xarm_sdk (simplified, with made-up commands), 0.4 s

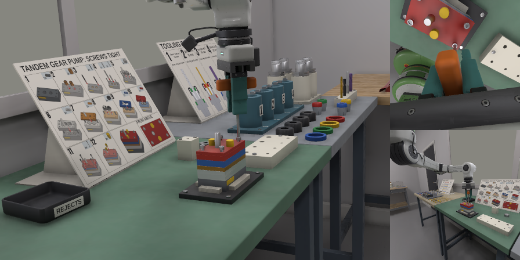R 621 -262 996, 0 0 -100, 30 -95 0, 21. Base. Camera 612 724 1169, 10 -97 -21, -99 -8 -6
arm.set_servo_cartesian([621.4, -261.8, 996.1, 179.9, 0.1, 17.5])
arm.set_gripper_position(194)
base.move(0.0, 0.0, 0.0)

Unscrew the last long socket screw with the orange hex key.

arm.set_servo_cartesian([621.2, -261.5, 994.7, 180.0, 0.1, 72.9])
arm.set_gripper_position(1)
base.move(-0.2, 0.0, 0.0)
